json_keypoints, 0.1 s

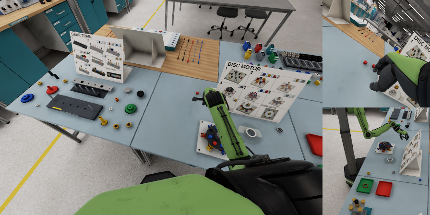R 527 -358 85, 14 -10 -99, 86 -48 17, 34, tips 15 22 125, 23 71 125, 7 71 125, -10 40 66. Base. Head -10 56. Camera 120 -13 694, 55 -10 -83, -18 -98 0
{"arm": {"points": [510.2, -346.0, 203.4, 504.1, -344.7, 80.6, 550.1, -370.7, 89.7], "thumb": [15.0, 22.5, 124.7], "index": [23.4, 70.9, 125.3], "middle": [6.8, 71.3, 125.3], "ring": [-10.1, 40.2, 66.0]}, "base": [0.0, 0.0, 0.000], "head": [-0.178, 0.981]}

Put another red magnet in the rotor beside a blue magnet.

{"arm": {"points": [551.6, -358.0, 197.8, 542.2, -358.3, 75.1, 589.0, -383.9, 83.5], "thumb": [15.1, 22.5, 124.8], "index": [23.4, 71.0, 125.3], "ring": [-10.1, 40.2, 65.3]}}
